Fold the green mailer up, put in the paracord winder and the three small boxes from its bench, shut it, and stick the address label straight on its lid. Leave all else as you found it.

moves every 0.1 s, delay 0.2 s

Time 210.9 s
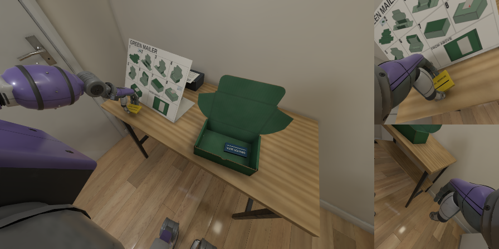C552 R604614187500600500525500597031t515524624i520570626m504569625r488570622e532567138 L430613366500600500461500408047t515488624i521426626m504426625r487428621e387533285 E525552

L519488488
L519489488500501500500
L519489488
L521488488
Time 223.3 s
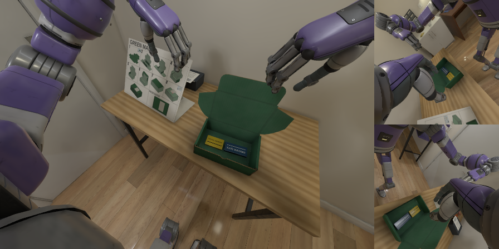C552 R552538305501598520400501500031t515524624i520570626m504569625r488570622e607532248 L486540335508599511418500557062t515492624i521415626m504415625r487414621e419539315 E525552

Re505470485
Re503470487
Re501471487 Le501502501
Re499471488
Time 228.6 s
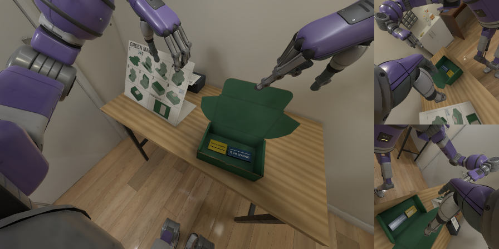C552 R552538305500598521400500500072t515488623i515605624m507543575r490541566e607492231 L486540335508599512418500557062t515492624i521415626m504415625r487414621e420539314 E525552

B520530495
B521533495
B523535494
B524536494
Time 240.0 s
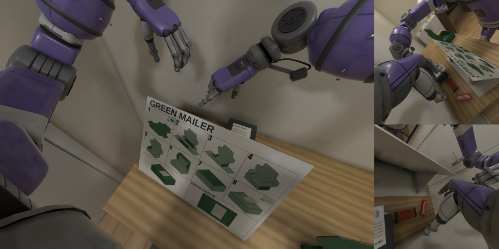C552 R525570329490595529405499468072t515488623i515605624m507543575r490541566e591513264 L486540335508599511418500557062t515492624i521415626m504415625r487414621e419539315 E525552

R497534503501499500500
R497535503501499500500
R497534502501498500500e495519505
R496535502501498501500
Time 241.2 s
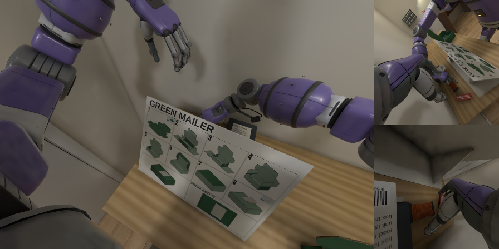C552 R521610332487594532408500462072t515488623i515605624m507543575r490541566e584539270 L486540335508599511418500557062t515492624i521415626m504415625r487414621e419539315 E525552

hold
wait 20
R501508501
R501517502e495508502
R501521502
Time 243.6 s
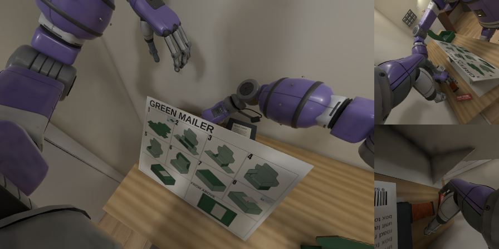C552 R521609332487594532408500462072t515488623i515605624m507543575r490541566e584539270 L486540335508599511418500557062t515492624i521415626m504415625r487414621e419539315 E525552

R501520503
R501515502
R500511501
R500509500
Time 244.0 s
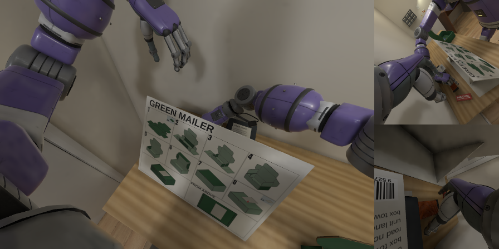C552 R522617333487594532408500462072t515488623i515605624m507543575r490541566e582543271 L486540335508599511418500557062t515492624i521415626m504415625r487414621e419539315 E525552

R500509500
R500508500
R500508500
hold
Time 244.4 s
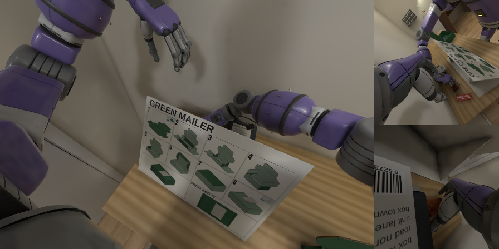C552 R522621333487594532407500462072t515488623i515605624m507543575r490541566e580546271 L486540335508599511418500557062t515492624i521415626m504415625r487414621e419539315 E525552

hold
hold
hold
hold
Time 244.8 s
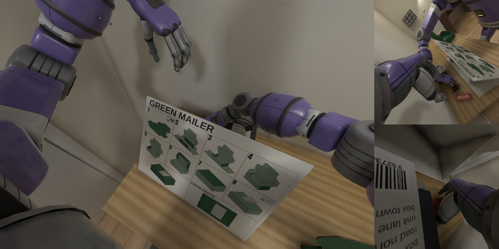C552 R522623333487594532408500462072t515488623i515605624m507543575r490541566e580548271 L486540335508599511418500557062t515492624i521415626m504415625r487414621e419539315 E525552

Rt500507502i500494502
Rt500510502i500490502
Ri500492501
Ri500495500
Rt500504500i500495500
Ri501494500
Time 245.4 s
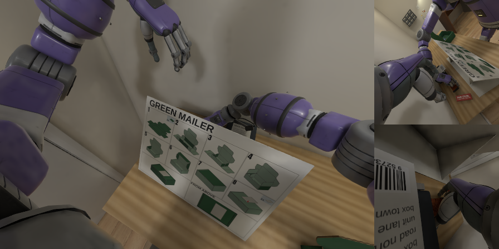C552 R522623333487594532408500462059t514496625i515597625m507543575r490541566e580548271 L486540335508599511418500557062t515492624i521415626m504415625r487414621e419539315 E525552

Rt501504500i501494500
R500502500t501504500i501494500
Rt501505500i500493501
Rt501505500i500493501
Rt501505500i500493500
Rt501505500i501495500
Rt501506500i501495500
Rt501506500i501494500
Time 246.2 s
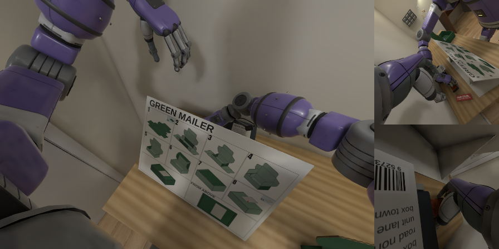C552 R522622333487594532408500462049t514502624i514589625m507543575r490541566e580547271 L486540335508599511418500557062t515492624i521415626m504415625r487414621e419539315 E525552

Rt501506500
Rt501506500i501494500
R501502500t501504501i501496501
Rt501510500i501490500m500500498r500500498
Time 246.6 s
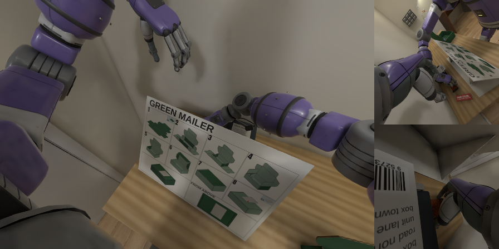C552 R522622333487594532408500462044t514506624i514586625m507543575r490541566e580547271 L486540335508599511418500557062t515492624i521415626m504415625r487414621e419539315 E525552

Rt502515500i502483499m500500497r500500497
Rt502517499i502481498m500500497r500500497
Rt503517498i502482498m500500497r500500497
Rt502518498i501484498m500500497r500500497
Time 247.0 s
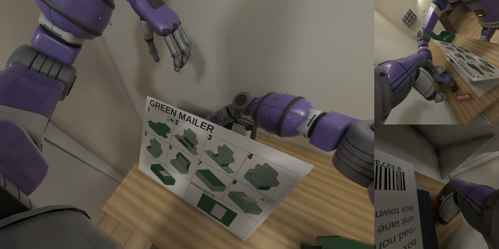C552 R522622334487594532408500462035t514512624i515580625m507543573r490541564e580547271 L486540335508599511418500557062t515492624i521415626m504415625r487414621e419539315 E525552

Ri501483497m500500497r500500497
Rt502518497i502482497m500500497r500500497
Rt502519497m500500497r500501497
hold
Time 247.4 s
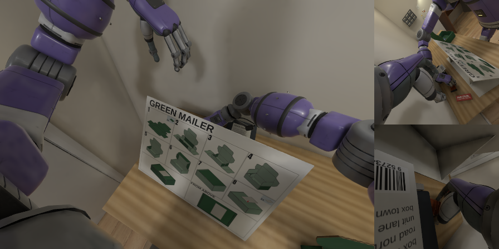C552 R522622334487594532408500462030t514515624i514576625m507544569r490541561e580547271 L486540335508599511418500557062t515492624i521415626m504415625r487414621e419539315 E525552

Rt502518497i502482497m500500497r500501498
hold
R500502499
Rm500501498r500501499
hold
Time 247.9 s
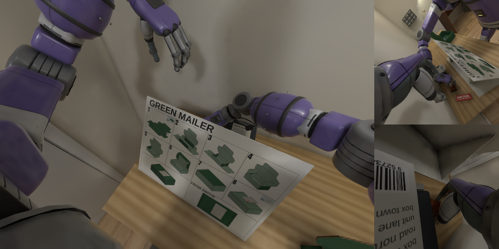C552 R522622334487594532408500462029t514516624i514576625m507544564r490542557e580547271 L486540335508599511418500557062t515492624i521415626m504415625r487414621e419539315 E525552

R500501500
R500499500
R500496500
R500493500
R500492500
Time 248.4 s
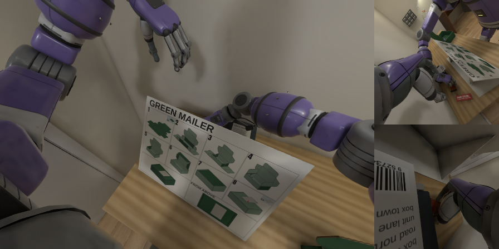C552 R522622333487594532408500462029t515516624i514576625m507545563r490543556e580547271 L486540335508599511418500557062t515492624i521415626m504415625r487414621e419539315 E525552

R499493500e501492501
R500493500
R499489500
R498484501
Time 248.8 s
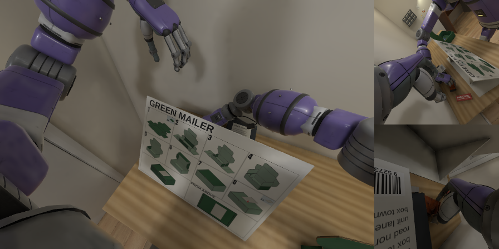C552 R522619333487594532408500462029t515516624i514576625m507545563r490543556e581545271 L486540335508599511418500557062t515492624i521415626m504415625r487414621e419539315 E525552

R497480501
R497480501t500517497i503481496
R498480501
R498481501e501486501
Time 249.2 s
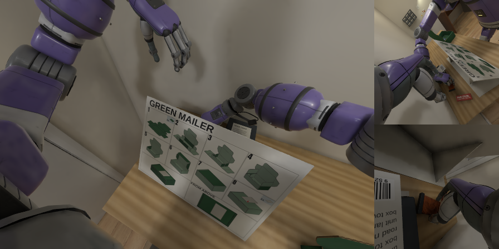C552 R521613334487594532407500462029t515516624i514576625m507545563r490543556e582541271 L486540335508599511418500557062t515492624i521415626m504415625r487414621e419539315 E525552

R498480501
R497481501
R498487501
hold
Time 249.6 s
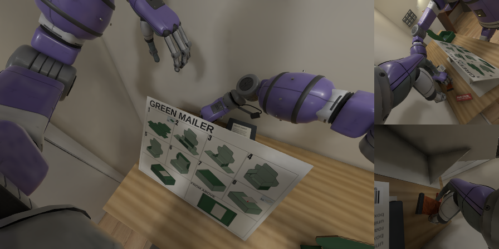C552 R520606334487594532408500462029t515516624i515576625m507545563r490543556e583536271 L486540335508599511418500557062t515492624i521415626m504415625r487414621e419539315 E525552

R500499500
hold
R500499500 L500501500
R502491498 L501509502500501500500
R505479497500501500500 L502519505501502499500
